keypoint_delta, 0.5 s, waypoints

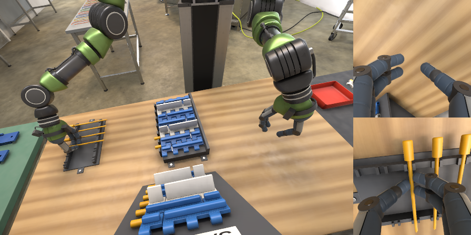R -475 544 342, -2 100 9, -17 -9 98, 2, tips 0 -10 146, 12 9 146, -12 9 146. L 269 454 302, -7 100 6, 76 9 -64, 25, tips 0 22 145, 12 -20 146, -12 -21 147. Base. Camera 576, -8 77 64, 100 10 0

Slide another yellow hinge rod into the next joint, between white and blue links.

R501493500499500505500501496t500506497i500495498m500495498 L500500500504500497497500503t500500500i500500500m500500500 B500500500
